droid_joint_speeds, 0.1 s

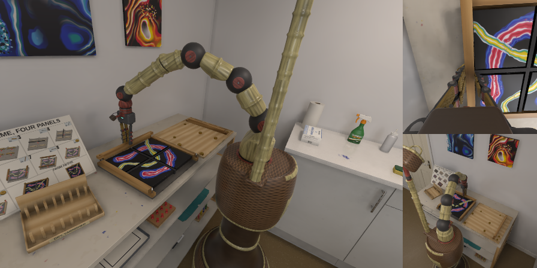R joints -19 40 19 69 0 52 110, 707 230 943, 0 0 -100, -100 1 0, 23. Torso joints 265. Base. Camera -106 883 1515, 41 -79 -45, -86 -51 10

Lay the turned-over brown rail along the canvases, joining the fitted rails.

[0.00, 0.07, -0.16, 0.11, 0.00, -0.02, 0.00, 0.91, 0.000, 0.000, 0.000, 0.00]
